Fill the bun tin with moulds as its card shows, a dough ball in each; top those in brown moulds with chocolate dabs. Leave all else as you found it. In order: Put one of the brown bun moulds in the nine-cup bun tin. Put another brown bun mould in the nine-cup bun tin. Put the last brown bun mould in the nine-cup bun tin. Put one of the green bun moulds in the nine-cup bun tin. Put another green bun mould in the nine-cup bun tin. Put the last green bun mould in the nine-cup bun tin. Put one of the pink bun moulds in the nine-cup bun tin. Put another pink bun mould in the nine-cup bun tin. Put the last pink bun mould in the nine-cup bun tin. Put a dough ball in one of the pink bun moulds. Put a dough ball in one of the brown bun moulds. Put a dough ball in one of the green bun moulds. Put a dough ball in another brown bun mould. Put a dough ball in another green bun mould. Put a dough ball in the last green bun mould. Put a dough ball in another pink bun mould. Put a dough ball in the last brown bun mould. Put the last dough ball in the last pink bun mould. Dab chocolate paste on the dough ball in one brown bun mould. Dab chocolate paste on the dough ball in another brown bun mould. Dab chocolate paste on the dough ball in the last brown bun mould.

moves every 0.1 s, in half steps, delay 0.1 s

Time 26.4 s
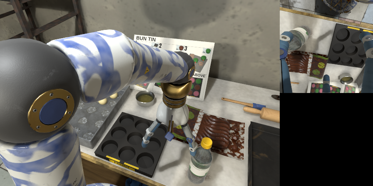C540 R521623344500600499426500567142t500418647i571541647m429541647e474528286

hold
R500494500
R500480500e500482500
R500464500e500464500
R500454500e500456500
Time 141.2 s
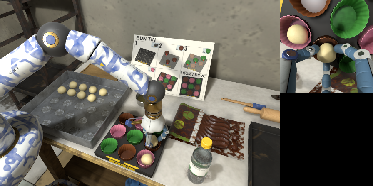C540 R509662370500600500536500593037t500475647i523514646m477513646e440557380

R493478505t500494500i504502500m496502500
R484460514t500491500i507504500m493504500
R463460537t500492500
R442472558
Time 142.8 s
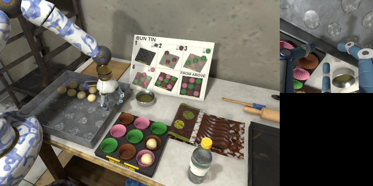C540 R460653418500600500536500593054t500465647i530518646m470517646e403535400

R425500572e445500528
R425500574
R428500571
R433500567
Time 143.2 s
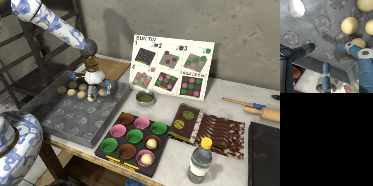C540 R444653434500600500536500593054t500465647i530518646m470517646e391535406

R445500551
R462500535
R481500520
hold
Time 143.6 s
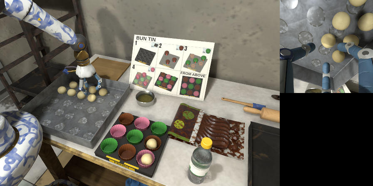C540 R432653445500600500537500593054t500465647i530518646m470517646e384536409

hold
hold
R500524500
R500548500500502500500
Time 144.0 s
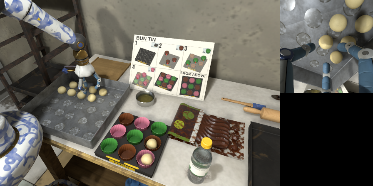C540 R431653446500600500536500593054t500465647i530518646m470517646e384536409

R500558500
R498556499
R501542498
R501526498
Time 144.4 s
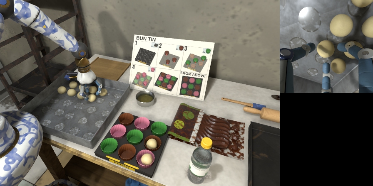C540 R431665446500600500537501593054t500465647i530518646m470517646e387542414

hold
R498502499
R500500500
hold
